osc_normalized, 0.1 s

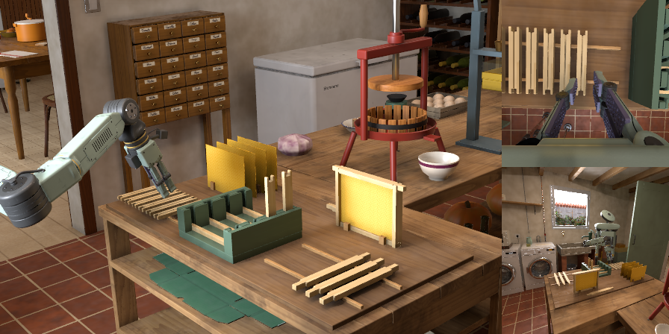R 714 -20 928, 36 17 -92, 50 -87 3, 27. Base. Camera 645 -1891 1583, 16 94 -31, 98 -18 -5

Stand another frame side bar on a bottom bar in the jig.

[-0.010, 0.010, -0.046, 0.011, -0.005, -0.009, 0.55, 0.000, 0.000, 0.000]
